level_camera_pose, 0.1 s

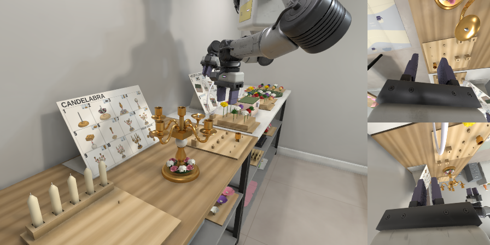R 137 172 1323, -29 82 -49, 85 0 -52, 15. L 166 197 801, -1 100 -1, -63 0 78, 44. Base. Camera 473, 1 34 94, 100 -2 0
R534543581471582451585500448015 L542549450499600499437500578044 B500500500

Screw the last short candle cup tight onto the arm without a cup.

L547553460499600499427500569044
